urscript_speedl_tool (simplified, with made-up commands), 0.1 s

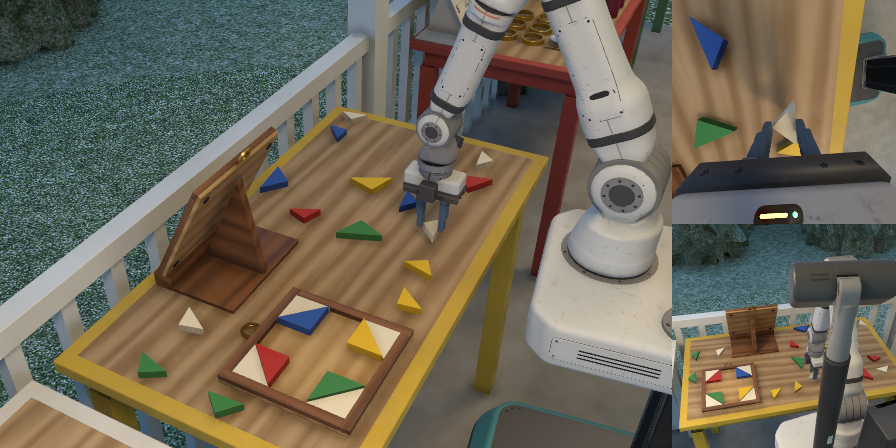R 182 895 1203, 0 100 0, 89 0 -45, 33. Base. Camera 960, 0 60 80, 100 1 0

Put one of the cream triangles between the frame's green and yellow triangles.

speedl(in_tool([-0.182, 0.007, -0.010, 0.00, 0.00, 0.00]), a=5)
rq_move(187)
set_base([0.000, 0.000, 0.00])
